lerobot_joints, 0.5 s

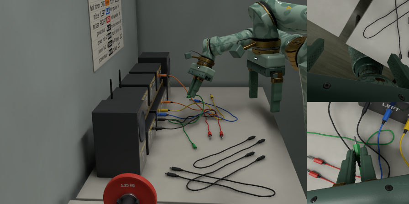R joints 75 100 -65 120 108 -65 22, 460 -444 134, 49 15 -86, 30 -95 0, 10. L joints 147 43 -111 102 161 -115 93, 471 214 302, 0 0 -100, 0 -100 0, 110. Torso joints 231. Base. Camera 935 1148 622, -19 -94 -30, -98 21 -4
{"right_j1.pos": 74.8, "right_j2.pos": 100.0, "right_j3.pos": -64.5, "right_j4.pos": 120.4, "right_j5.pos": 108.1, "right_j6.pos": -64.5, "right_j7.pos": 22.4, "right_grip.pos": 9, "left_j1.pos": 146.8, "left_j2.pos": 42.7, "left_j3.pos": -110.8, "left_j4.pos": 102.0, "left_j5.pos": 161.2, "left_j6.pos": -115.5, "left_j7.pos": 93.0, "left_grip.pos": 100, "t1.pos": 231.2, "forward.pos": 0.0, "left.pos": 0.0, "turn_left.pos": 0.0}

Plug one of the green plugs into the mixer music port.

{"right_j1.pos": 74.3, "right_j2.pos": 106.7, "right_j3.pos": -69.2, "right_j4.pos": 114.7, "right_j5.pos": 95.2, "right_j6.pos": -62.2, "right_j7.pos": 49.0, "right_grip.pos": 0, "left_j1.pos": 146.7, "left_j2.pos": 42.6, "left_j3.pos": -110.8, "left_j4.pos": 101.9, "left_j5.pos": 161.1, "left_j6.pos": -115.5, "left_j7.pos": 92.9, "left_grip.pos": 100, "t1.pos": 231.0, "forward.pos": 0.0, "left.pos": 0.0, "turn_left.pos": 0.0}
